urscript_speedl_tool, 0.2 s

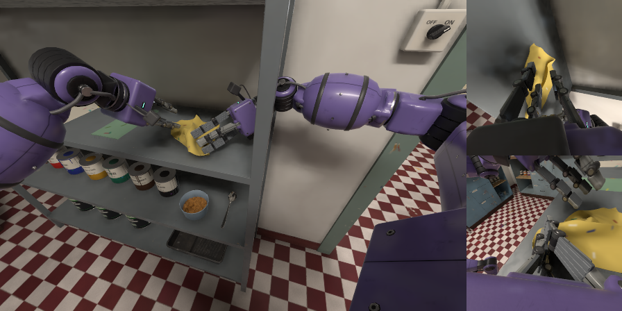R -84 272 402, -87 44 -23, -9 31 95, 0. L -190 229 474, 27 62 74, 34 -78 52, 26. Camera 1231, 0 62 78, 100 0 0

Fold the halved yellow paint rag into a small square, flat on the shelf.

speedl(in_tool([0.000, 0.000, 0.000, 0.00, 0.00, 0.00]), a=5) # right
rq_move(255) # right
speedl(in_tool([-0.021, -0.056, 0.037, 0.27, -0.04, -0.01]), a=5) # left
rq_move(203) # left
